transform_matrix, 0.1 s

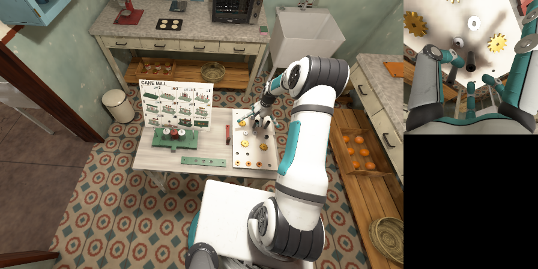R 647 -7 82, 0 0 -100, 100 4 0, 47, tips 0 -31 133, 112 -36 129, 18 26 132, -18 26 133, -111 -36 131. Base. Camera 9 200 926, 49 10 -87, 20 -98 0
matrix: -0.043 0.999 0.001 0.647 0.999 0.043 0.000 -0.007 0.000 0.001 -1.000 0.082; gripper: 0.047; thumb: 0.000 -0.031 0.133; index: 0.112 -0.036 0.129; middle: 0.018 0.026 0.132; ring: -0.018 0.026 0.133; little: -0.111 -0.036 0.131
base: 0.000 0.000 0.000

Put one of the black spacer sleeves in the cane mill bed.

matrix: -0.043 0.999 0.001 0.647 0.999 0.043 0.000 -0.007 0.000 0.001 -1.000 0.068; gripper: 0.039; thumb: 0.000 -0.027 0.133; index: 0.112 -0.036 0.130; middle: 0.016 0.022 0.132; ring: -0.015 0.021 0.133; little: -0.113 -0.037 0.129
